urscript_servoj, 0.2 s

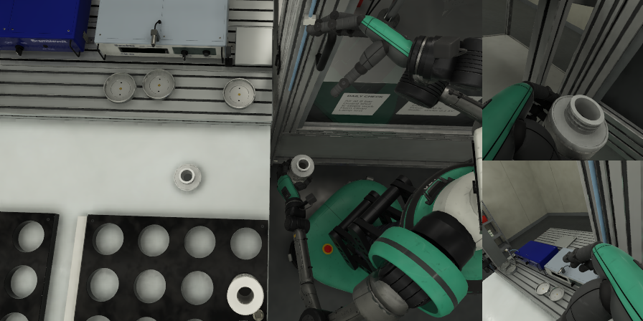R joints 98 -19 -23 91 13 -113 90, 447 121 1452, 40 73 -55, 90 -42 11, 96, tips 15 -12 123, 21 106 124, 4 106 125, -13 107 122, -28 104 102. L joints 0 47 -44 99 6 1 93, 388 96 712, 10 -82 -56, -99 -12 0, 74, tips 15 -4 125, 21 -93 126, 3 -92 125, -13 -87 122, -27 -89 109. Torso joints 276. Camera 300 455 2061, 18 -17 -97, -68 -73 0
servoj([1.7108, -0.3298, -0.4071, 1.5952, 0.2192, -1.9717, 1.5690]) # right
rq_move(0) # right
set_thumb([0.015, -0.012, 0.123]) # right
set_index([0.021, 0.106, 0.124]) # right
set_middle([0.004, 0.106, 0.125]) # right
set_ring([-0.013, 0.107, 0.122]) # right
set_little([-0.028, 0.104, 0.102]) # right
servoj([0.0050, 0.8189, -0.7599, 1.7232, 0.1117, 0.0094, 1.6181]) # left
rq_move(59) # left
set_thumb([0.015, -0.004, 0.125]) # left
set_index([0.021, -0.093, 0.126]) # left
set_middle([0.003, -0.092, 0.125]) # left
set_ring([-0.013, -0.087, 0.122]) # left
set_little([-0.027, -0.089, 0.109]) # left
set_torso([0.276])

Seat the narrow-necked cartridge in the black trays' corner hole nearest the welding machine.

servoj([1.7117, -0.3303, -0.4073, 1.5958, 0.2189, -1.9728, 1.5695]) # right
servoj([0.0336, 0.9095, -0.8132, 1.8054, 0.1277, -0.0113, 1.6283]) # left
rq_move(99) # left
set_thumb([0.018, -0.038, 0.121]) # left
set_index([0.021, -0.074, 0.126]) # left
set_middle([0.004, -0.081, 0.124]) # left
set_ring([-0.012, -0.084, 0.122]) # left
set_little([-0.027, -0.090, 0.109]) # left
